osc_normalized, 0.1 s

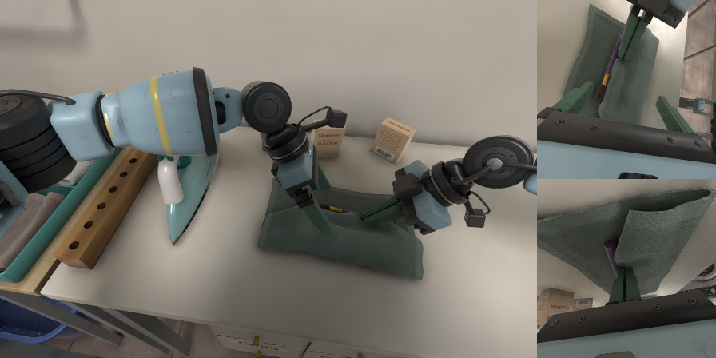R 502 -144 855, 0 57 -82, -100 0 0, 2. L 493 -47 894, -18 -56 -81, -98 0 22, 110. Base. Head 9 49. Camera 202 12 1278, 65 10 -75, 15 -99 0

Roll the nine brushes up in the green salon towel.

[-0.005, -0.001, 0.028, 0.000, 0.000, 0.000, 0.99, 0.002, -0.006, 0.000, 0.000, 0.000, 0.000, -1.00, 0.000, 0.000, 0.000, 0.000, 0.000]
